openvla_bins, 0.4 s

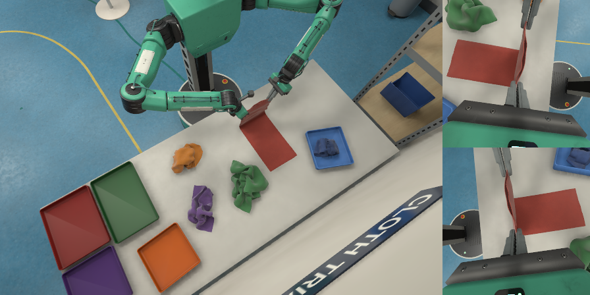R 117 -175 1190, 43 11 90, 53 78 -35, 3. L 248 -252 1216, -37 57 73, -53 -78 34, 3. Base. Camera 2015, -1 -35 -94

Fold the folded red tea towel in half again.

128 129 128 128 128 128 0 128 129 128 128 128 128 0 193 128 128
